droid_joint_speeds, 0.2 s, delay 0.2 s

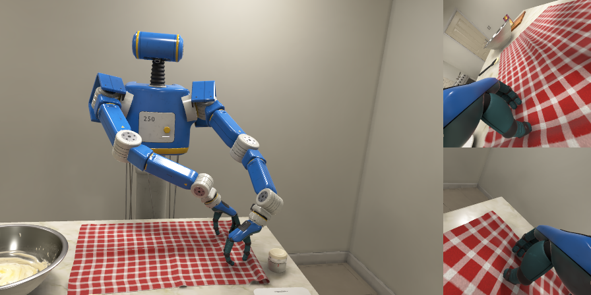R joints 70 -1 -84 52 94 -38 -33, 485 253 15, 0 0 -100, 0 100 0, 38, tips 15 19 124, 21 72 126, 4 72 125. L joints 56 35 -55 31 111 -61 -86, 687 248 15, 5 1 -100, -29 96 -1, 40, tips 15 -17 125, 21 -73 125, 4 -73 125. Torso joints 763. Base. Camera 1777 -112 672, -94 24 -23, 22 97 8

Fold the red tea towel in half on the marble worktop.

[0.00, 0.01, 0.00, 0.02, -0.01, 0.00, 0.01, 0.75, 0.000, 0.015, 0.000, 0.000, -0.021, 0.000, 0.000, -0.017, 0.000, 0.00, 0.01, 0.00, 0.01, 0.00, 0.00, 0.00, 0.72, -0.001, -0.009, 0.005, 0.000, 0.016, 0.000, 0.000, 0.021, 0.000, 0.000, 0.000, 0.000, 0.00]
